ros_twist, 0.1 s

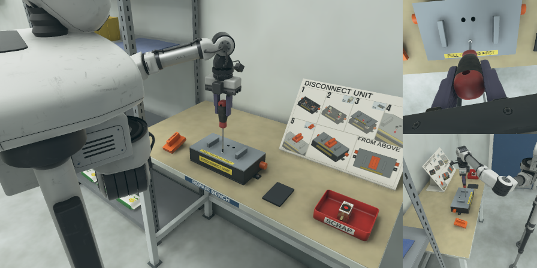R 662 192 232, 1 0 -100, 42 -91 1, 31. Base. Camera 100 -541 649, 47 74 -48, 83 -55 -3

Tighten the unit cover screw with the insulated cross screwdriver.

twist: {linear: {x: -0.007, y: 0.001, z: 0.010}, angular: {x: -0.05, y: -0.01, z: -1.90}}
gripper: {position: 0.022}
cmd_vel: {linear: {x: 0.000, y: 0.000}, angular: {z: 0.00}}
